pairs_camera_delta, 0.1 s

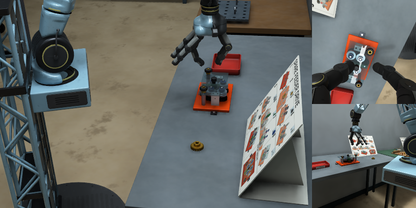R 191 -159 1754, 5 86 50, -100 6 -1, 37, tips 0 -32 176, 30 125 157, 0 29 178, -30 125 157. Camera 949, -5 -86 -50

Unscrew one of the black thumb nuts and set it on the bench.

position x=-1 y=+9 z=+6 rotation rx=-0.1 ry=+0.0 rz=-0.1 grip=+1 thumb thumb_x=+0 thumb_y=+0 thumb_z=+0 index index_x=+0 index_y=+1 index_z=+0 middle middle_x=+0 middle_y=+0 middle_z=+0 ring ring_x=+0 ring_y=+1 ring_z=+0
